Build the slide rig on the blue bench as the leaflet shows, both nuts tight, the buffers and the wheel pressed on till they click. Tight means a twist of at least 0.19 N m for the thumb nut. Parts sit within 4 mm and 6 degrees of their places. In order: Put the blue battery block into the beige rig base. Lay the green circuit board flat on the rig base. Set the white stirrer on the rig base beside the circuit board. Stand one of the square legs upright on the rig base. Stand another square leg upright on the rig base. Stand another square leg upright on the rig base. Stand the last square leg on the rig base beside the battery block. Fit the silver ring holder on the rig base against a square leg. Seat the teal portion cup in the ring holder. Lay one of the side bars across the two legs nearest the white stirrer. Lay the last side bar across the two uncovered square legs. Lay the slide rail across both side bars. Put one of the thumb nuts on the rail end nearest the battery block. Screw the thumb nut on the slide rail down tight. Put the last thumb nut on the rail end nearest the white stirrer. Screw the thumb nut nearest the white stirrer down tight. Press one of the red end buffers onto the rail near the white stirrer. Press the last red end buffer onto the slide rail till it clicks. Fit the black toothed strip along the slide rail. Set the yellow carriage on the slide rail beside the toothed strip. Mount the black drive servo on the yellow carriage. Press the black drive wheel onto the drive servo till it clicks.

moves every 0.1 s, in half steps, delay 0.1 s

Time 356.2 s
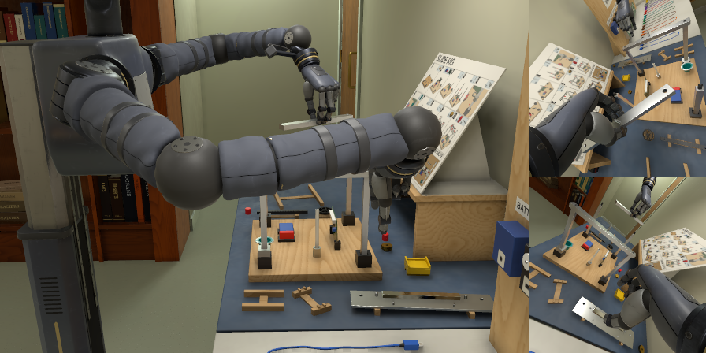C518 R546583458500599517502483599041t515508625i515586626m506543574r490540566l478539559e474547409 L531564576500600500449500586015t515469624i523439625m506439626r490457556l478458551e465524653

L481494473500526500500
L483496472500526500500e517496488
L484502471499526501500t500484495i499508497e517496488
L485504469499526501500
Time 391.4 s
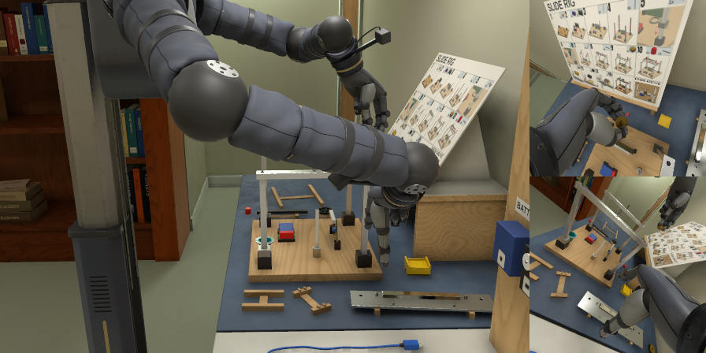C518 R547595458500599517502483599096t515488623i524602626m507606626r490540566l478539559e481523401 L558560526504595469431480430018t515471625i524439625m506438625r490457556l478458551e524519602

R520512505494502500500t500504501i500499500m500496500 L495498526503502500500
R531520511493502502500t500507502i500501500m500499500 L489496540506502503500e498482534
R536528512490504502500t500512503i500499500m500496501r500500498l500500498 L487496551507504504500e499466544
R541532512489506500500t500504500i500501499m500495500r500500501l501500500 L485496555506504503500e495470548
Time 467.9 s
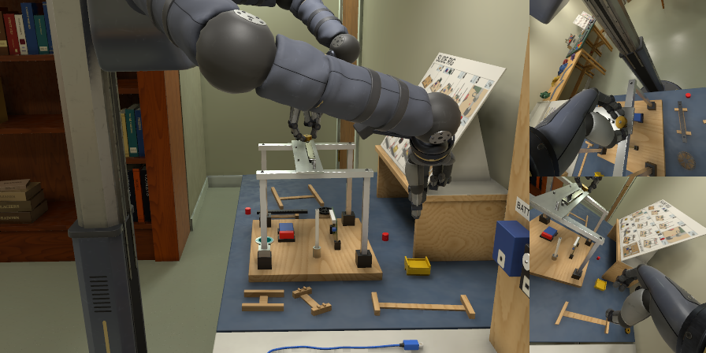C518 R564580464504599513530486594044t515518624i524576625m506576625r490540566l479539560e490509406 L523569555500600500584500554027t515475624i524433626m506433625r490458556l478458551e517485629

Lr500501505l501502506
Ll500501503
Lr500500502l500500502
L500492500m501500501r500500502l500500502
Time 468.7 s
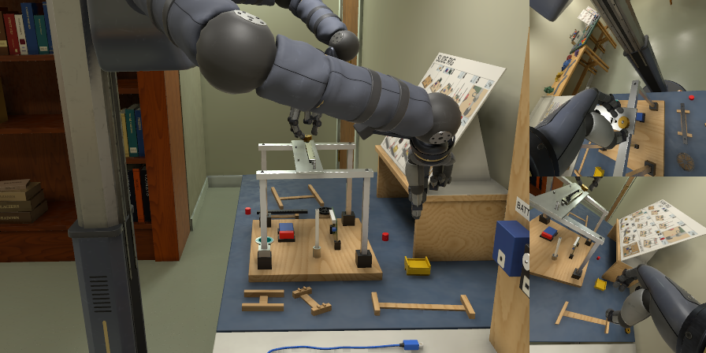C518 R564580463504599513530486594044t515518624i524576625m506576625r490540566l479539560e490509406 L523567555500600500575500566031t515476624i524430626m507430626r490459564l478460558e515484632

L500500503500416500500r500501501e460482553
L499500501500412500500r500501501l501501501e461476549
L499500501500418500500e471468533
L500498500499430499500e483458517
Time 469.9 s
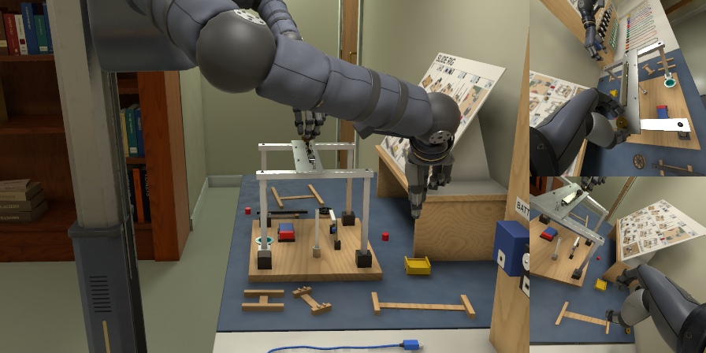C518 R564580464504599513530486594044t515518624i524576625m506576625r490540566l479539560e490509406 L522567556499600500445499583031t515476624i524430626m507430626r490460566l479461560e496490650

L503500497501408499500
L503500497500404497500e519574460
L501500499499402499500e535570442
L500500500500402500500e541574426
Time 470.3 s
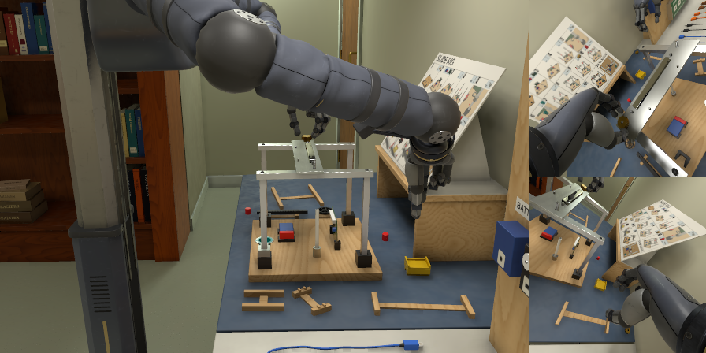C518 R564580464504599513530486594044t515518624i524576625m506576625r490540566l479539560e490509406 L523567555500600499404500527031t515476624i524430626m507430626r490460566l479461560e499506643

L499502499503406500500e538574417
L499502499503424500500e529560425
L497502497503444500500e519546440
L499502499501452501500e515538447
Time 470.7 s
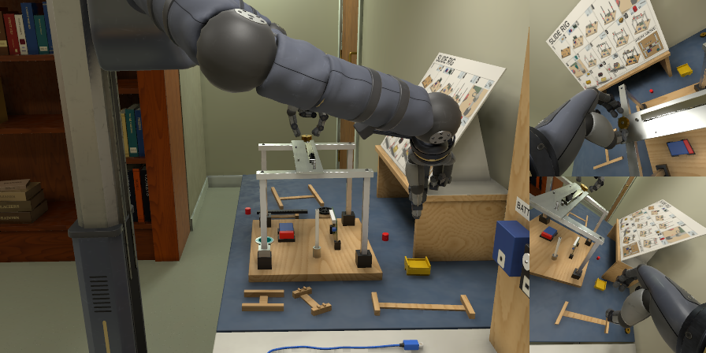C518 R564580463504599513530486594044t515518624i524576625m506576625r490540566l479539560e490509406 L523567555500600499405500469031t515476624i524430626m507430626r490460566l479461560e504519629

L500500497501452501500e546488447
L500502497501452501500e578430442
L503500500503456500500e576416445
L501504501501472501500e543446464
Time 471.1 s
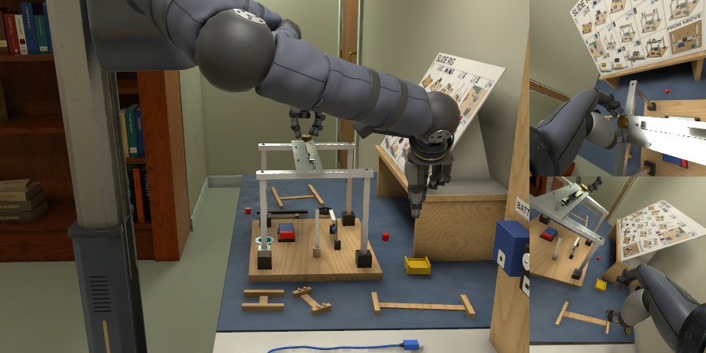C518 R564580464504599513530486594044t515518624i524576625m506576625r490540566l479539560e490509406 L523567555501600499422500438031t515476624i524430626m507430626r490460566l479461560e517510617

L500510500e518476484
L499510504501500501500e506492494
L497508503e500498497
hold
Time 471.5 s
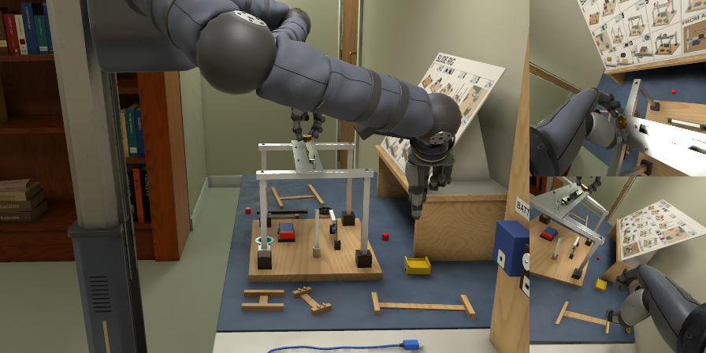C518 R564580464504599513530486594044t515518624i524576625m506576625r490540566l479539560e490509406 L523569555500600500424500435031t515476624i524430626m507430626r490460566l479461560e519507616

hold
hold
Lt500496500i500505500m500505500
Lt500495500m500506500
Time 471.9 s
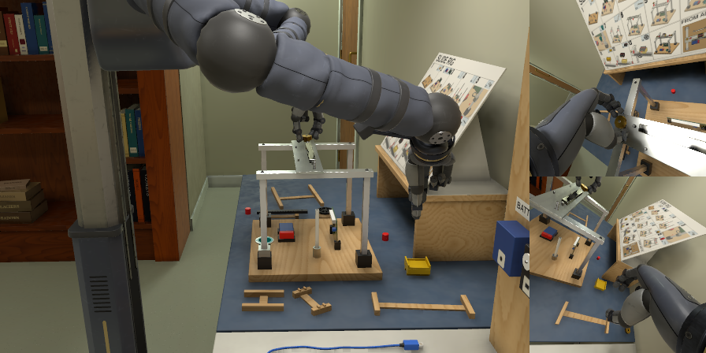C518 R564580463504599513530486594044t515518624i524576625m506576625r490540566l479539560e490509406 L523569555500600500424500435029t515475624i524431626m507432626r490460566l479461560e519507615

Li500506500m500506500
Lt500496500i499506500m500506500
Lt500501500i500506500m500502499
Lt500499500i500501500m500502499
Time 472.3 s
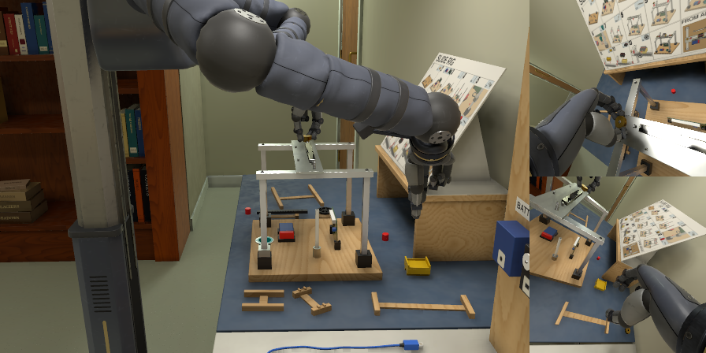C518 R564580464504599513530486594044t515518624i524576625m506576625r490540566l479539560e490509406 L523569555500600500424500435020t515472625i524437626m507437626r490460566l479461560e519507615

Lt501493498i499502499m500503498r500500499l500500499
L499500501t501487497i499504498m499505498r500500497l500500497
Lt501490497l501500497
Lt501490498r500500497
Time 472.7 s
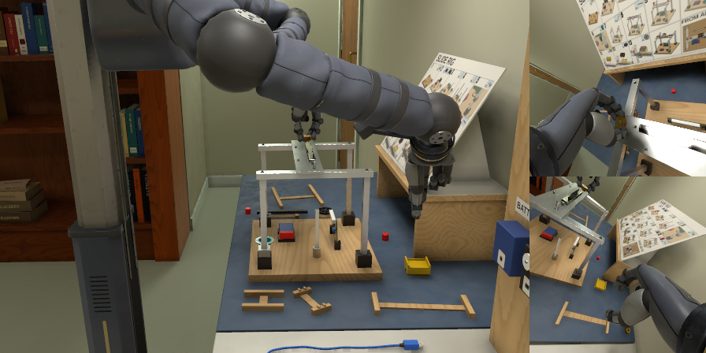C518 R564580464504599513530486594044t515518624i524576625m506576625r490540566l479539560e490509406 L523569555500600500424500435018t515471624i524438625m506438625r490460563l479461557e519507616

Lr500500497l501499497
L500498500500506500500i499505499m500506499
L500498500500520500500t501490497m500506498r500500497l500500498
L500498500500538500500r500499497l500500498
L499498501500554500500t500489497i499505498l500500498e499458533
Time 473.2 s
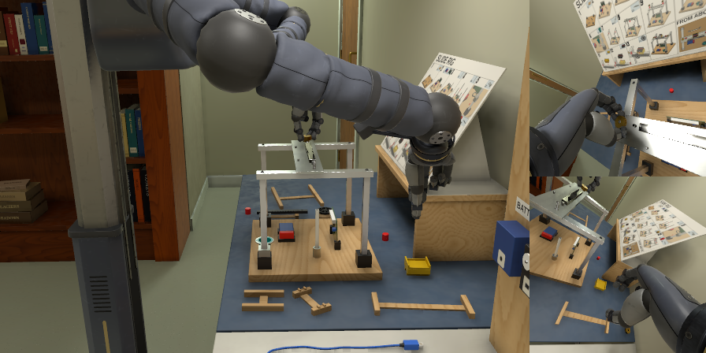C518 R564580463504599513530486594044t515518624i524576625m506576625r490540566l479539560e490509406 L523569555500600500417500444017t516471624i524438626m506438626r490460560l479460554e519505618

L499498501500564500500r500499498l500499498e496450541
L500496500500566500500t499488497i499506498m500506498r500499498e489450548
L500496500500566500500l500499499e484452551
L500498500497566500500r500499499l500499499e477450553
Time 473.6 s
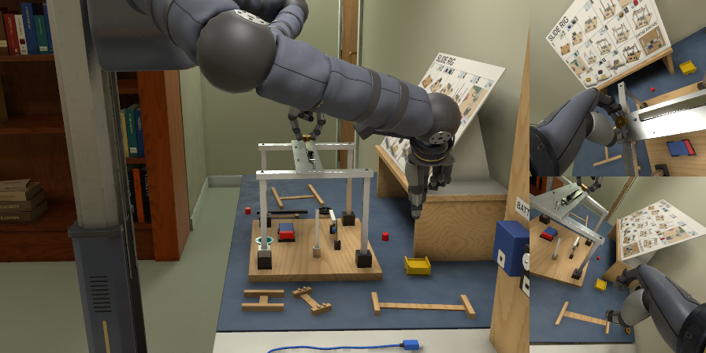C518 R564580464504599513530486594044t515518624i524576625m506576625r490540566l479539560e490509406 L523569555500600501401500488017t516470624i524438625m506439626r490459557l479459552e517494627

L500498500497566500500r500499499e470454557
L499496501500566500500r500499499e457474561
L497498500500566500500e447490566
L499498501499566501500e453482554
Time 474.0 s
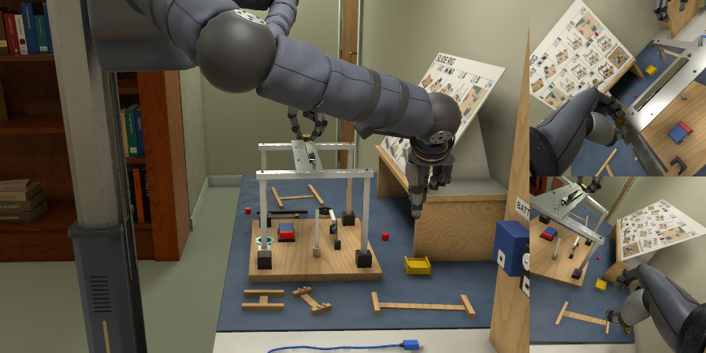C518 R564580463504599513530486594044t515518624i524576625m506576625r490540566l479539560e490509406 L523569555500600501407500537017t516470624i524438625m506439626r490458556l478458551e508488640

L501498501497566500500e460478544
L500498500497566500500e469478532
L500498500499566501500t498488496e486470514
L501500501500568500500e504458499
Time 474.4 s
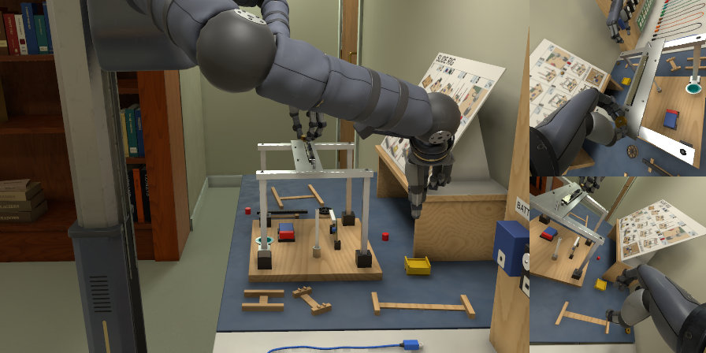C518 R564580464504599513530486594044t515518624i524576625m506576625r490540566l479539560e490509406 L522569555500600500437500577017t516470624i524438625m506439626r490458556l478458551e502483646

L503498500500562500500e520448480
L501498499499554501500e533436466
L500500497499548501500e549418438
L503498500500538500500e543428439
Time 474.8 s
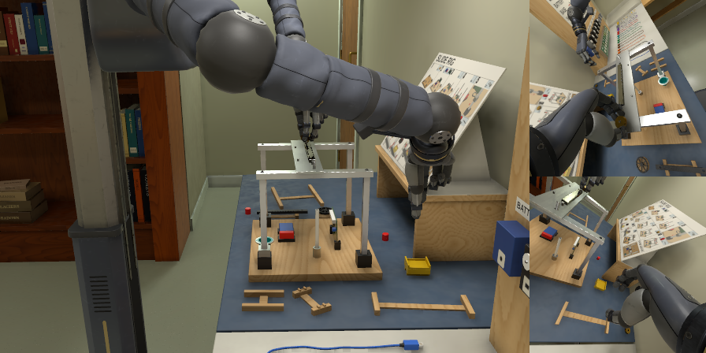C518 R564580464504599513530486594044t515518624i524576625m506576625r490540566l479539560e490509406 L522569555500600500476500597017t515470624i524439625m506438626r490458556l478458551e509469638

L504498501501526499500e522464466
L501500499501518499500e503502497
L499500501500518500500e490528519
L496498501499518501500e485538527
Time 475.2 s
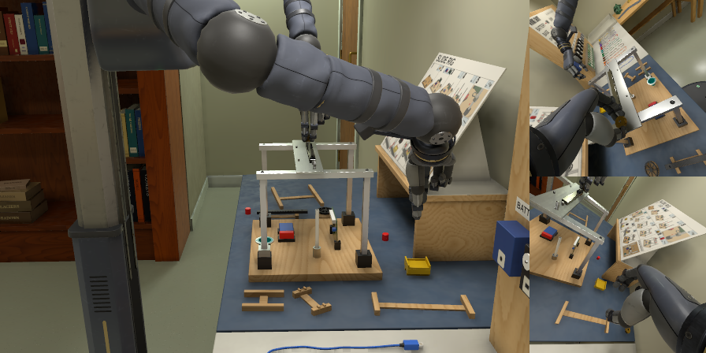C518 R564580463504599513530486594044t515518624i524576625m506576625r490540566l479539560e490509406 L523569555501600500495500600017t515470624i524439625m506438626r490458556l478458551e511467636

L499498501499518501500e485538524
L500498500500518500500e486536520
L500498497500522500500e489538514
L499498499500538500500e494544509
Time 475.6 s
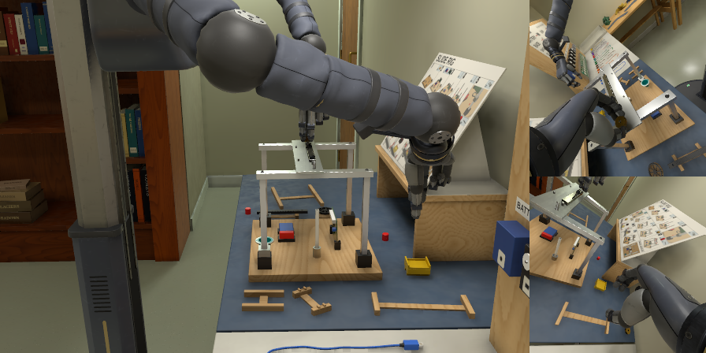C518 R564580464504599513530486594044t515518624i524576625m506576625r490540566l479539560e490509406 L523569555500600500509500600017t515470624i524439625m506438626r490458556l478458551e508476640

L497498500500556500500
L500498500500564500500
L500500500500566500500
L501500499500568500500e533512457
